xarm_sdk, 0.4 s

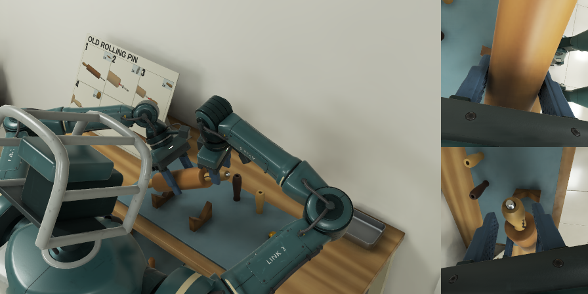R 439 -63 1123, 25 8 -97, -97 -3 -25, 42. L 463 59 1008, -9 -57 -82, -99 15 0, 54. Base. Camera -371 -533 1957, 67 39 -63, 50 -87 -1
right.set_servo_cartesian([438.8, -62.7, 1123.0, -165.3, 3.7, -87.2])
right.set_gripper_position(325)
left.set_servo_cartesian([462.7, 58.6, 1007.6, -179.8, -35.0, -98.9])
left.set_gripper_position(414)
base.move(0.0, 0.0, 0.0)

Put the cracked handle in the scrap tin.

right.set_servo_cartesian([442.5, -58.8, 1106.9, -165.3, 3.8, -87.1])
right.set_gripper_position(302)
left.set_servo_cartesian([462.2, 58.9, 1009.1, -179.8, -35.0, -98.9])
left.set_gripper_position(337)
base.move(-0.3, -0.1, 0.0)
